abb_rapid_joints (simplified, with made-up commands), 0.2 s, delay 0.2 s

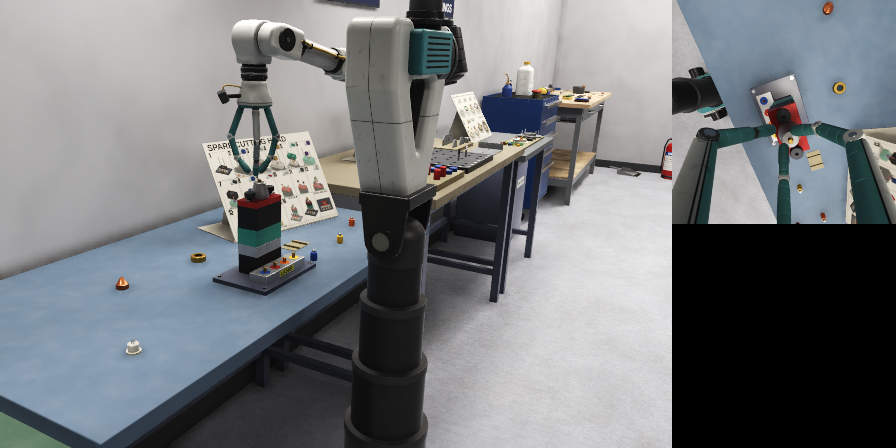R joints 76 53 -69 135 90 -103 130, 432 -169 264, 0 0 -100, 65 -76 0, 22, tips 0 -19 198, 15 9 197, -14 8 197. Torso joints 424. Base. Camera -382 926 548, 46 -84 -29, -87 -49 3
MoveAbsJ [75.7,52.6,-69.0,135.0,89.5,-102.8,129.7], v10, fine, tool0;
g_MoveTo 22.1;
Set_thumb [0.0,-19.2,197.7];
Set_index [14.8,8.5,196.8];
Set_middle [-14.0,7.9,197.0];
Set_torso [423.8];
Set_base [0.0,0.0,0.0];

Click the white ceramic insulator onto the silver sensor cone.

MoveAbsJ [78.3,37.5,-78.0,132.5,85.4,-100.3,136.4], v400, fine, tool0;
g_MoveTo 35.8;
Set_thumb [0.0,-23.8,199.5];
Set_index [20.7,12.5,199.3];
Set_middle [-21.2,11.4,199.5];
Set_base [-0.1,0.1,0.0];
